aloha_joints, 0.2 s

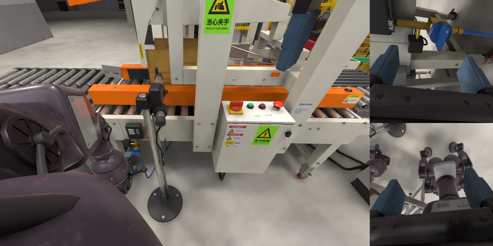R joints 130 34 -47 112 -70 115 -67, 507 54 1129, 0 0 -100, 0 -100 0, 94. L joints 49 62 -104 69 -20 -86 88, 423 633 459, 64 74 -23, -13 -19 -97, 94. Torso joints 88. Camera 303 61 1182, 52 54 -66, 72 -69 0
[0.853, 1.080, -1.815, 1.213, -0.351, -1.499, 1.539, 1.00, 2.269, 0.594, -0.818, 1.949, -1.225, 2.010, -1.173, 1.00, 0.088]

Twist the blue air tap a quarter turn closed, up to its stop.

[0.850, 1.100, -1.815, 1.266, -0.358, -1.537, 1.530, 1.00, 2.269, 0.594, -0.818, 1.949, -1.225, 2.010, -1.173, 1.00, 0.088]
